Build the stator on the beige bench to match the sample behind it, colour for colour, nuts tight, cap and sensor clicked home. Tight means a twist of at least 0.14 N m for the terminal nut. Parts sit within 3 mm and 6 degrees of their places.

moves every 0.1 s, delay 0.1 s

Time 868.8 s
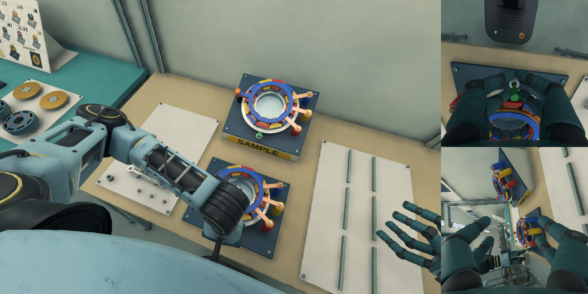C556 R599615280445525580515597480069t519457631i519543631m481542631r481458631e622538191 L505642279500600501404500527000t519509629i519494628m481487630r481514630e439584319

L498504499
L498504500
L499503500
L499502500
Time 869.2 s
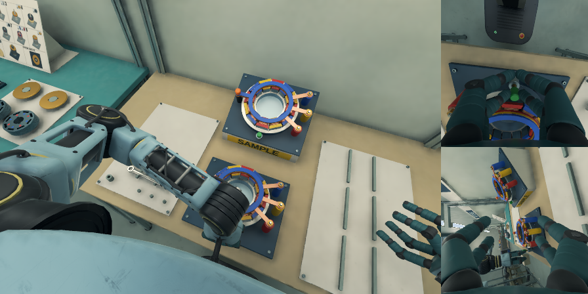C556 R599615280445525580515597480069t519457631i519543631m481542631r481458631e622538191 L505644279500600501404500527000t519509629i519494628m481487630r481514630e439584318

hold
hold
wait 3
L499501499
L499502499
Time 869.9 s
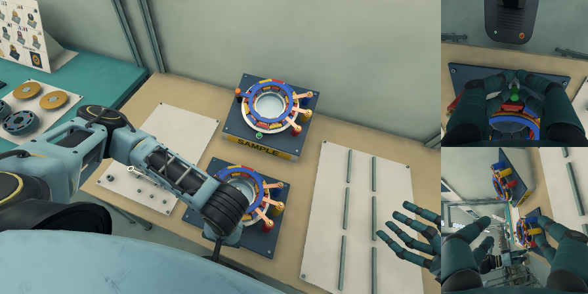C556 R599615280445525580515597480069t519457631i519543631m481542631r481458631e622538191 L505644279500600501404500527000t519509629i519494628m481487630r481514630e439584318

L499504499
L499504499
L498505499
L498505499
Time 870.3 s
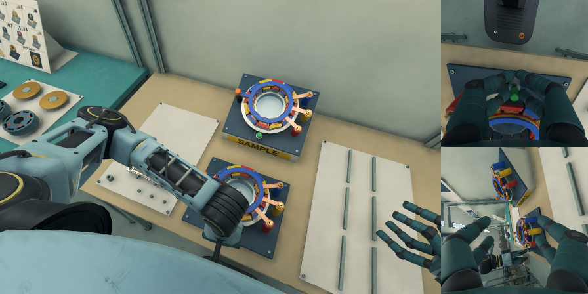C556 R599615280445525580515597480069t519457631i519543631m481542631r481458631e622538191 L505645279500600501404500527000t519509629i519494628m481487630r481514630e439585318

L498505500
L498505500
L498505500
L499505500
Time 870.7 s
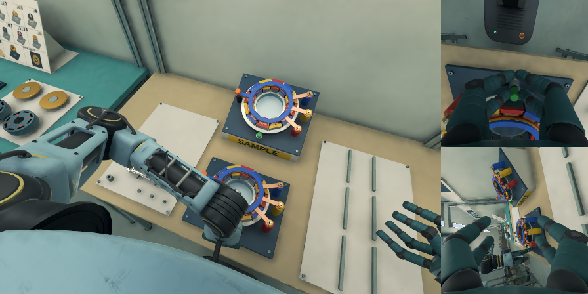C556 R599615280445525580515597480069t519457631i519543631m481542631r481458631e622538192 L505646279501600501404500527000t519509629i519494628m481487630r481513630e439585318

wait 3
Lt500497499i500505498m500512496r500488496
Lt500494497i500509495m500516493r500484493
Lm500517493
Li500508496r500484493
Lt500495498r500484493
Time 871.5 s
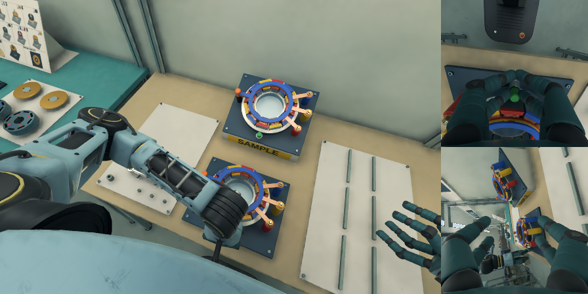C556 R599615280445525580515597480069t519457631i519543631m481542631r481458631e622539192 L505647279501600501404501527000t519507628i519496627m481488630r481513629e439585318

hold
hold
hold
hold
hold
hold
hold
hold
hold
hold
hold
hold
hold
hold
hold
hold
hold
hold
hold
hold
hold
hold
hold
hold
hold
hold
hold
hold
hold
hold
hold
hold
hold
hold
hold
hold
hold
hold
hold
hold
hold
hold
hold
hold
hold
L498503501
L498504501
hold
L499505501
L499506501
L498506501
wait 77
Lt500498499i500504498m500513495r500488496
L498503501t500503501i500496502m500505499r500496499
L499501501r500495499
L499499501i500497501
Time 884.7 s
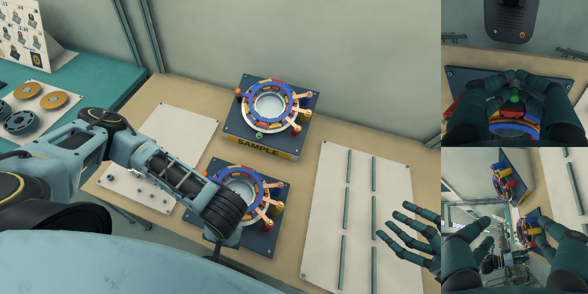C556 R599615280445525580515597480069t519457631i519543631m481542631r481458631e622538192 L505647279501600502404501527000t519509629i519493628m481487630r481513630e439585318

L499498501i500499500m500506498
L499497501
L499496501
L499496501
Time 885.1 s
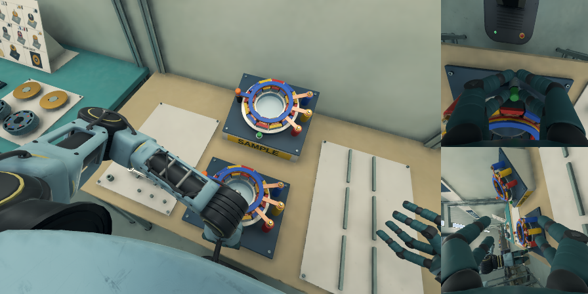C556 R599615280445525580515597480069t519457631i519543631m481542631r481458631e622538192 L505646279500600501404500527002t519510629i519492628m481486630r481514630e439585318

hold
hold
hold
L499497501
hold
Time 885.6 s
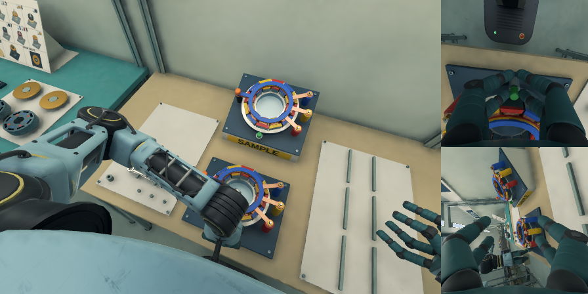C556 R599615280445525580515597480069t519457631i519543631m481542631r481458631e622538191 L505646279500600500404500527002t519510629i519492628m481486631r481514630e439585318

L499496501
L499496500
hold
hold
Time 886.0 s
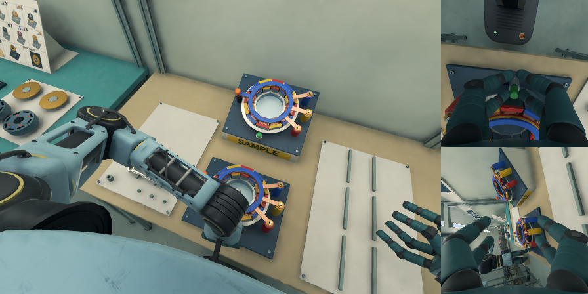C556 R599615280445525580515597480069t519457631i519543631m481542631r481458631e622538191 L505645279500600500404500527002t519510629i519492628m481486631r481514630e439585318

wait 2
Li500499500m500506497r500495498
Lt500503501i500495502m500502499r500499499
Lt500507502i500491503m500498500r500503500
Lt500507502i500491503m500496501r500504501
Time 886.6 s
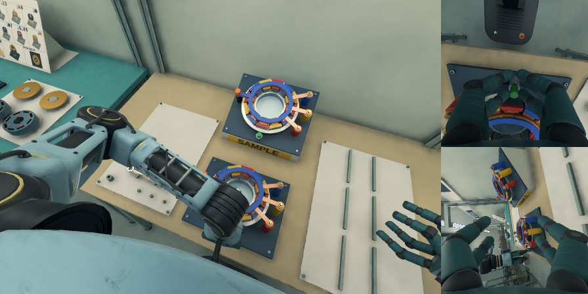C556 R599615280445525580515597480069t519457631i519543631m481542631r481458631e622538191 L505645279500600501404500527005t519511629i519490629m481485631r481514630e439585318

Lr500504501
hold
Lt500504500i500495500m500496500r500504500
L499498499
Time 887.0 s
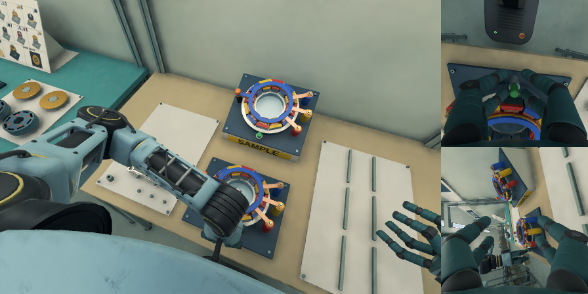C556 R599615280445525580515597480069t519457631i519543631m481542631r481458631e622538191 L505645279501600501404500527019t519518631i519482631m481482631r481519631e439585318

L499494500t500504500i500496500m500496500r500503500
L498489500i500497500r500502500
L498484501t500502500m500498500r500502500e501492505
L498479502e502490506
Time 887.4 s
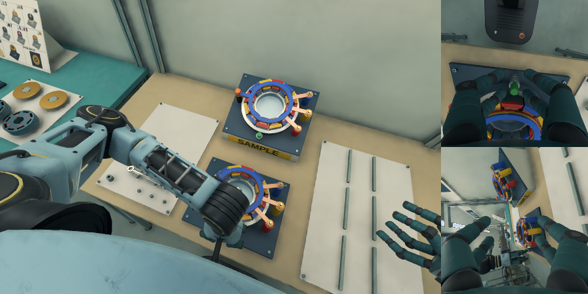C556 R599615280445525580515597480069t519457631i519543631m481542631r481458631e622538191 L505643279501600501404500527027t519522631i519479631m481478631r481521631e439584318

L498478503t500502500i500498500m500498500r500502500
L498481505
L495485510t500502500i500498500m500498500r500502500
L491489517
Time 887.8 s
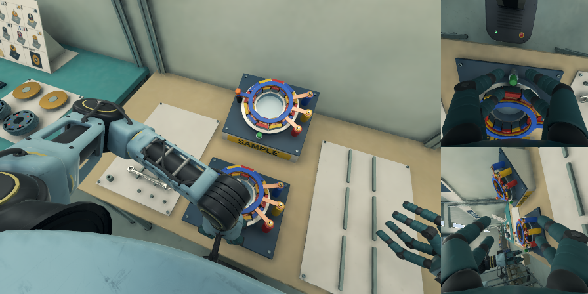C556 R599615280445525580515597480069t519457631i519543631m481542631r481458631e622538191 L504636280501600501404500527031t519524631i519477631m481477631r481523631e439581320

L486491526t500502500i500498500m500498500r500502500
L481493534
L476494541t500502500i500497500m500497500r500503500
L471494545t500502500
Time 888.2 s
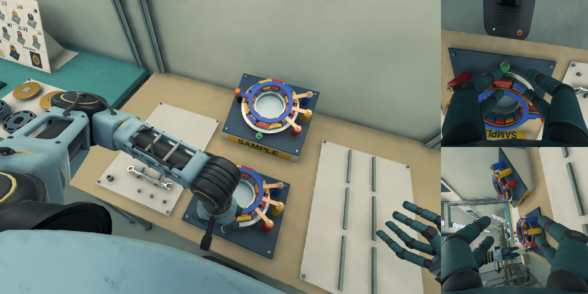C556 R599615280445525580515597480069t519457631i519543631m481542631r481458631e622538191 L500634288501600501404500527035t519526631i519475631m481475631r481525631e432577321

L469494546t500504500i500496500m500496500r500504500
L467493544t500503500
L466491543t500506500i500493500m500494500r500507500
L463489544t500505500
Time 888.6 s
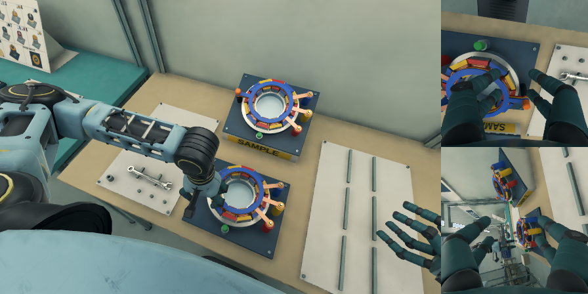C556 R599615280445525580515597480069t519457631i519543631m481542631r481458631e622538191 L490631304501600500404501527043t519530631i519471631m481471631r481529631e415568316

L462487544t500509500i500491500m500491500r500509500
L460487544r500507500
L460487543t500509500i500491500m500490500r500509500
L460489541i500493500r500507500
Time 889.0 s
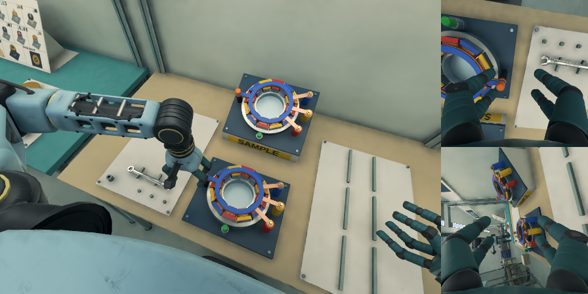C556 R599615280445525580515597480069t519457631i519543631m481542631r481458631e622538191 L480628316501600500404501527059t519538631i519463631m481463632r481537631e405562311

L462490540t500507500i500492500m500492500r500508500
L464491538t500505500
L465491536t500506500i500493500m500493500r500507500
L466491534
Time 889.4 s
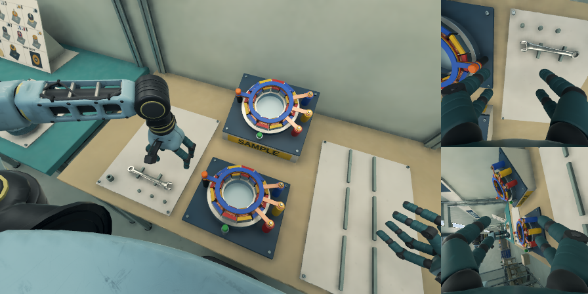C556 R599615280445525580515597480069t519457631i519543631m481542631r481458631e623538191 L467625330501600500404501527076t519546631i519455631m481455632r481546631e397556303

L467492533t500506500i500494500m500494500r500506500
L468493531t500504500
L471494528t500504500i500496500m500496500r500504500
L476495523
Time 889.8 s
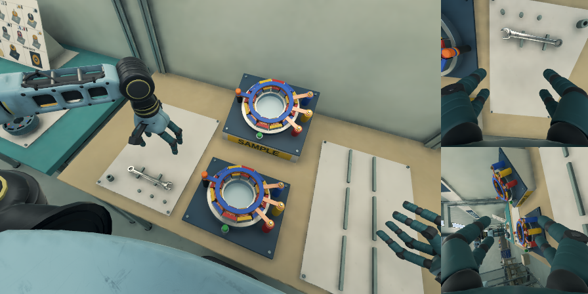C556 R599615280445525580515597480069t519457631i519543631m481542631r481458631e623538191 L457623340501600500404501527086t519552631i519449632m481449632r481551631e394554300

L483496517
L490498509
L495499504
hold
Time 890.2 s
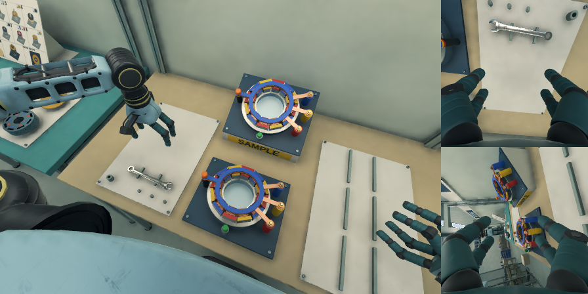C556 R599615280445525580515597480069t519457631i519543631m481542631r481458631e623538191 L453622345501600500404501527089t519553631i519448632m481448632r481552632e393553299

hold
hold
hold
hold
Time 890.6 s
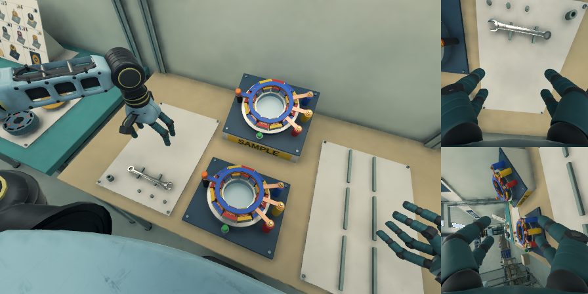C556 R599615280445525580515597480069t519457631i519543631m481542631r481458631e623538191 L453622345501600501404500527089t519553631i519448632m481448632r481552632e393553299

hold
hold
hold
hold
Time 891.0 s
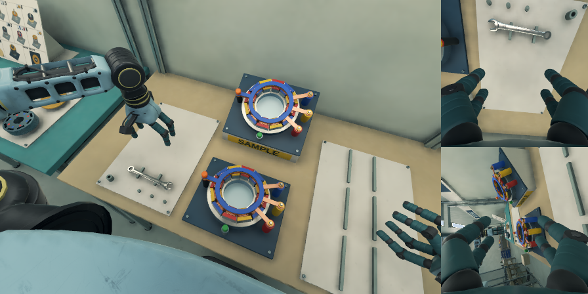C556 R599615280445525580515597480069t519457631i519543631m481542631r481458631e623538191 L453622345501600501404500527089t519553631i519448632m481448632r481552632e393553299

done
